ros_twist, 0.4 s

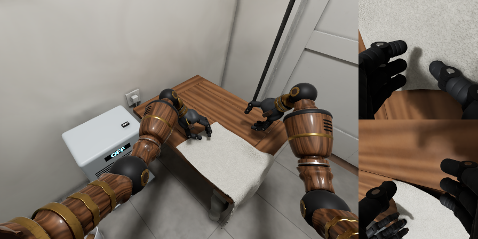R 704 -291 541, 37 36 -86, -61 -60 -52, 50, tips 0 -35 145, 23 33 147, 0 33 146, -23 33 146. L 650 -77 482, -12 -64 -76, -29 75 -59, 25, tips 0 22 145, 23 -21 146, 0 -21 146, -23 -21 146. Head 3 46. Camera 131 4 1104, 70 3 -72, 5 -100 0

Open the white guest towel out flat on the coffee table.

right_twist: {linear: {x: 0.000, y: 0.000, z: 0.000}, angular: {x: 0.00, y: 0.00, z: 0.00}}
right_gripper: {position: 0.050}
right_thumb: {thumb_x: 0.000, thumb_y: 0.000, thumb_z: 0.000}
right_index: {index_x: 0.000, index_y: 0.000, index_z: 0.000}
right_middle: {middle_x: 0.000, middle_y: 0.000, middle_z: 0.000}
right_ring: {ring_x: 0.000, ring_y: 0.000, ring_z: 0.000}
left_twist: {linear: {x: -0.060, y: -0.023, z: 0.003}, angular: {x: -0.30, y: 0.19, z: -0.05}}
left_gripper: {position: 0.033}
left_thumb: {thumb_x: 0.000, thumb_y: 0.000, thumb_z: 0.000}
left_index: {index_x: 0.000, index_y: 0.000, index_z: 0.000}
left_middle: {middle_x: 0.000, middle_y: 0.000, middle_z: 0.000}
left_ring: {ring_x: 0.000, ring_y: 0.000, ring_z: 0.000}
head: {pan: 0.00, tilt: 0.00}
